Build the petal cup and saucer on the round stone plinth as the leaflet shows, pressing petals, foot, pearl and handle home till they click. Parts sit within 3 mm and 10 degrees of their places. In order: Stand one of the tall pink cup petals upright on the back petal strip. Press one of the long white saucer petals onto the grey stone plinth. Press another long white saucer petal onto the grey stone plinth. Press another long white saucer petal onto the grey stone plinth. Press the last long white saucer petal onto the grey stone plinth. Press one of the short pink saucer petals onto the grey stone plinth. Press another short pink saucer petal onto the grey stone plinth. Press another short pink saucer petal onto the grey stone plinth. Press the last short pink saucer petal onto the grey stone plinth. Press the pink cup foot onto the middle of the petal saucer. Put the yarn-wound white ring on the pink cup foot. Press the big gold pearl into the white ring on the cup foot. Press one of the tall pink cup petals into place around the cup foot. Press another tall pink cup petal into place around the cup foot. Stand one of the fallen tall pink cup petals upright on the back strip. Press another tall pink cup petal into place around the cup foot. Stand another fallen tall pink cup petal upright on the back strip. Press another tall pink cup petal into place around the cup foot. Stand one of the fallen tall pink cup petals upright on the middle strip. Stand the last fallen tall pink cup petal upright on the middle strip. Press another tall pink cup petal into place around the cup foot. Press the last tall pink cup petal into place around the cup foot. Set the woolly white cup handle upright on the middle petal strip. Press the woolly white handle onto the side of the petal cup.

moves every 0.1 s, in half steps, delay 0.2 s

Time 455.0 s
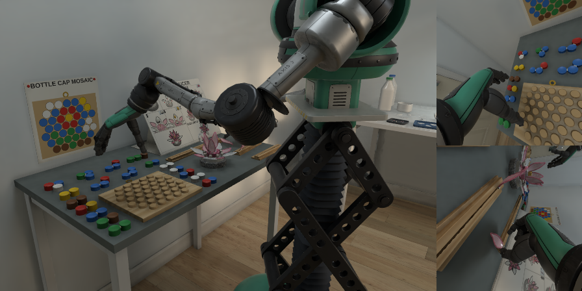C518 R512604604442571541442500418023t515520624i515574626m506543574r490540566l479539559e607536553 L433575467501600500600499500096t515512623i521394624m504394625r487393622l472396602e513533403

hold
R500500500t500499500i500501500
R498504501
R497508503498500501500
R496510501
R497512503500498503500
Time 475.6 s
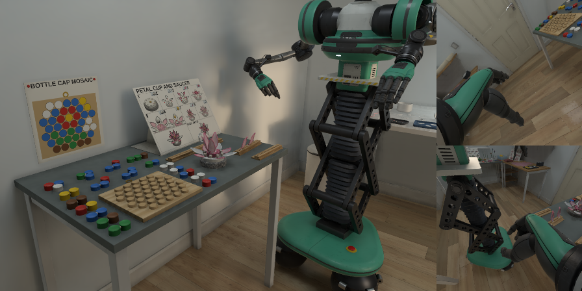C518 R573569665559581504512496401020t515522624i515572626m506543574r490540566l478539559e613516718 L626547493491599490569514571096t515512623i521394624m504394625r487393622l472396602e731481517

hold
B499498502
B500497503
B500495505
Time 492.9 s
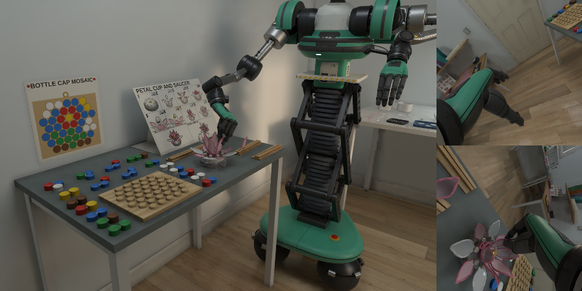C518 R503590539473591469583506445000t515541624i516554626m506545563r490543555l478542551e535533636 L632547509493599488553514584096t515512623i521394624m504394625r487393622l472396602e729481554

Rt501505498i500495498
R501500502t500499500i501500500
Ri500501500
Rt500499500i500502500
Rt501498500i500502500
Rt501497500i500504500
Rt500492500i499507500m500500503r500499502l500499501
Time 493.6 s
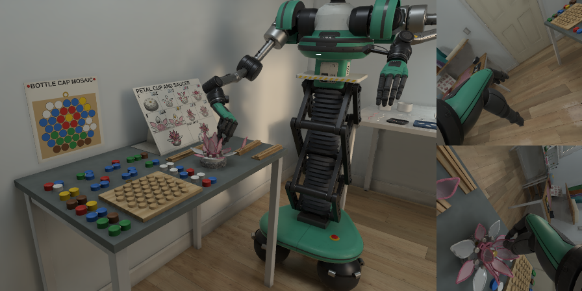C518 R503590539473591469583506445000t515539625i517555626m506545563r490543555l478542551e535533636 L632547509493599488553514584096t515512623i521394624m504394625r487393622l472396602e729481554

Rm500498507r500498506l501498505
Rm500497506r500498504l500498504
Rt500498500m500499506r500498507l501498506
Rm500501504
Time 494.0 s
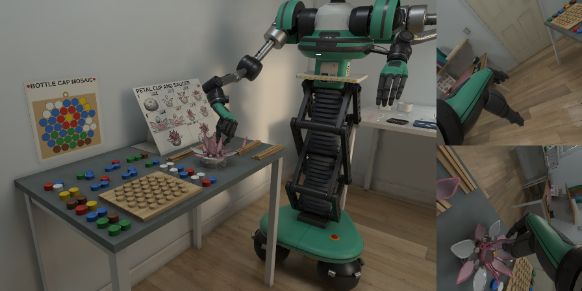C518 R503590539473591469583506445006t515531625i516562626m507543569r490541560l478540554e535533636 L632547509493599488553514584096t515512623i521394624m504394625r487393622l472396602e729481554

Rr500500504l501499504
Rm500500502r500500502
Rm500500502r500500502
hold
Rm500500501
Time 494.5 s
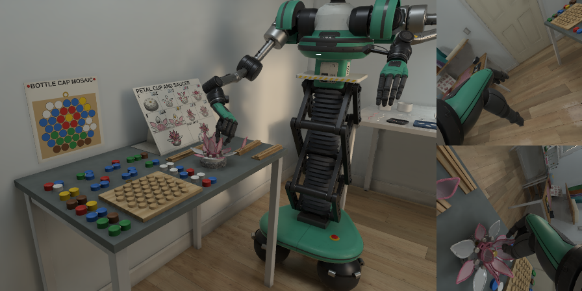C518 R503590539473591469583506445007t515531625i516562626m507544574r490540566l479539559e535533636 L632547509493599488553514584096t515512623i521394624m504394625r487393622l472396602e729481554

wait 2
R502492499t500499500i499501500
R503486497
R506476495
R509468495t500498500i500502500
R516460497t500499500
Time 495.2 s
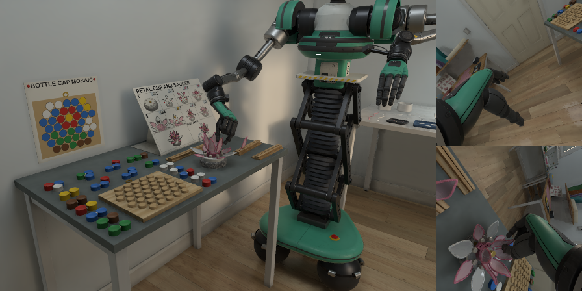C518 R504587539473591469583506445008t515530625i515563626m507544574r490540566l479539559e535533636 L632547509493599488553514584096t515512623i521394624m504394625r487393622l472396602e729481554

R524458507499502498500
R537468529499508498500
R546482556500516500500
R555496576501524502500
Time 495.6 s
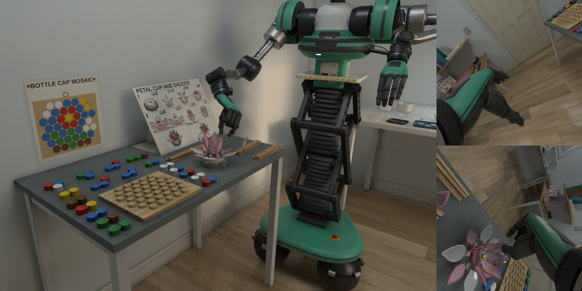C518 R508580540472591470582506443010t515529625i515565626m507544574r490540566l479539559e535535642 L632547509493599488553514584096t515512623i521394624m504394625r487393622l472396602e729481554

R558502587501532502500
R561508590502534499500
R558508587502534499500
R551508577501530502500e538516588
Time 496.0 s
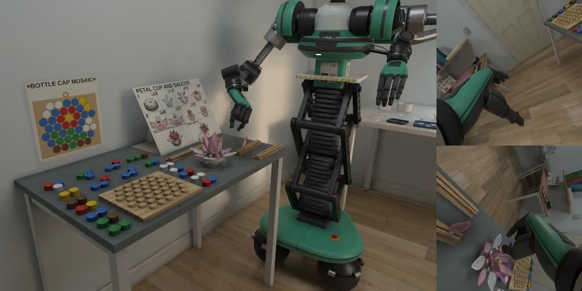C518 R519580558465591477568508427010t515529625i515565626m507544574r490540566l479539559e539542664 L632547509493599488553514584096t515512623i521394624m504394625r487393622l472396602e729481554

R543506565501526502500e540512571
R534504550502518499500
R524500535502512499500
R513500523
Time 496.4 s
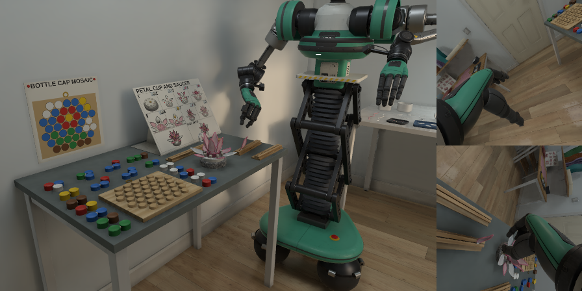C518 R528581572461591485554509416010t515529625i515565626m507544574r490540566l479539559e546544680 L632547509493599488553514584096t515512623i521394624m504394625r487393622l472396602e729481554

R509500514501504502500
hold
hold
hold
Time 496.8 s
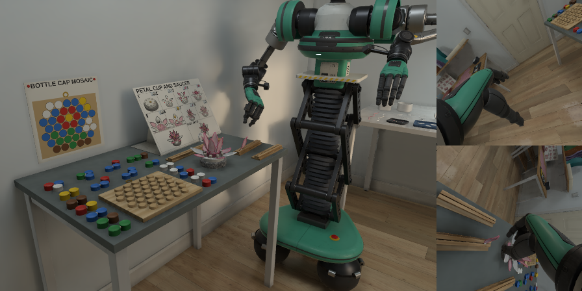C518 R530581576460591487550510414010t515529625i515565626m507544574r490540566l479539559e548544683 L632547509493599488553514584096t515512623i521394624m504394625r487393622l472396602e729481554

B499498503
B497491513
B494481527
B491470541
B489462552
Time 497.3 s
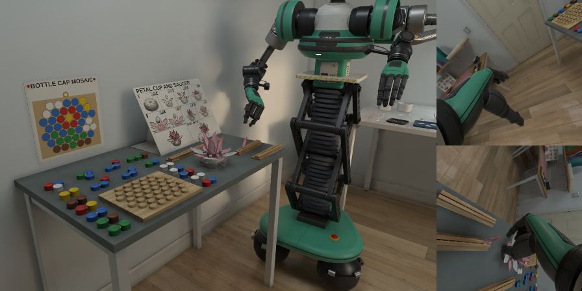C518 R530581574460591486554510416010t515529625i515565626m507544574r490540566l479539559e544544683 L635548511493599489550513586096t515512623i521394624m504394625r487393622l472396602e730481561

B488457560
B487455564
B487454564
B488457560
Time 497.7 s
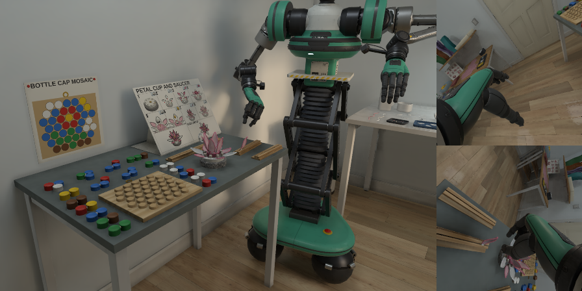C518 R529581573464591479566509426010t515529625i515565626m507544574r490540566l479539559e526544681 L642547528495599487535514592096t515512623i521394624m504394625r487393622l472396602e729481591

B490462553
B491470542
B494480528
B497491513
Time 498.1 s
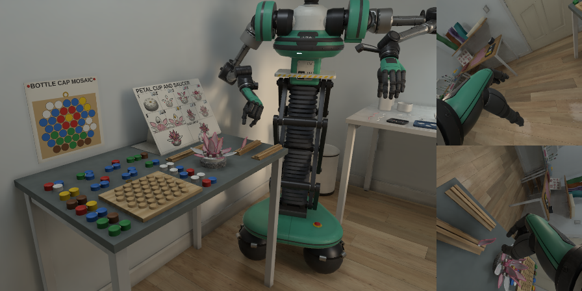C518 R529581571467591474577509437010t515529625i515565626m507544574r490540566l479539559e509544677 L647547543497599486521514597096t515512623i521394624m504394625r487393622l472396602e724481618

hold
hold
hold
hold
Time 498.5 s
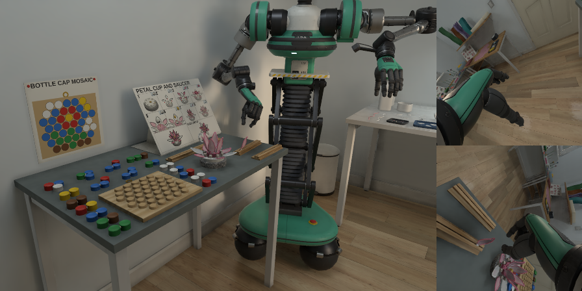C518 R529581570468591473578510439010t515529625i515565626m507544574r490540566l479539559e507544676 L648547545498599487519514597096t515512623i521394624m504394625r487393622l472396602e723481623

hold
hold
hold
hold
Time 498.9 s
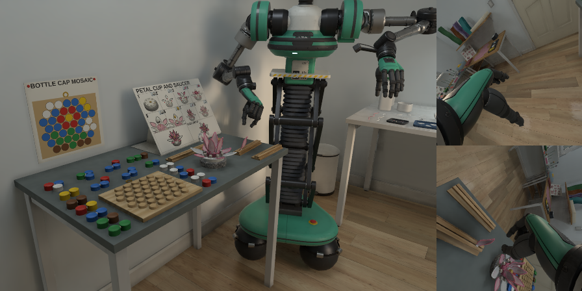C518 R529581570468591473578509438010t515529625i515565626m507544574r490540566l479539559e507544676 L648547546498599486519514597096t515512623i521394624m504394625r487393622l472396602e723481622

R502506499
R502512499500498500500
R503520497500496500500
R505526496500494500500
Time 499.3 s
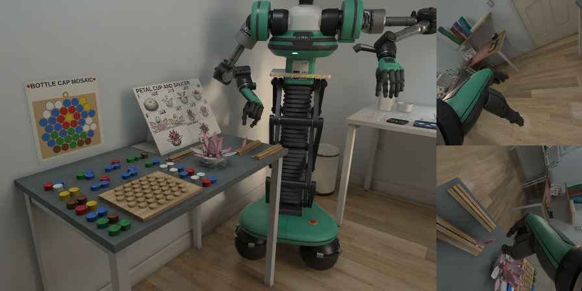C518 R530582570468591473578510439010t515529625i515565626m507544574r490540566l479539559e507544676 L648547545498599487519514597096t515512623i521394624m504394625r487393622l472396602e723481622

R505526496
R502522499500496500500
R500516500
R498510501
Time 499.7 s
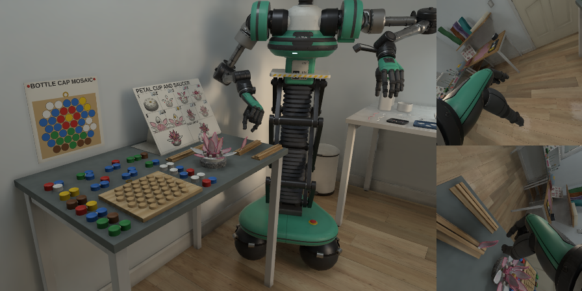C518 R530587569469591472580510441010t515529625i515565626m507544574r490540566l479539559e507545676 L648547545498599487519514597096t515512623i521394624m504394625r487393622l472396602e723481622

hold
hold
hold
R498508504
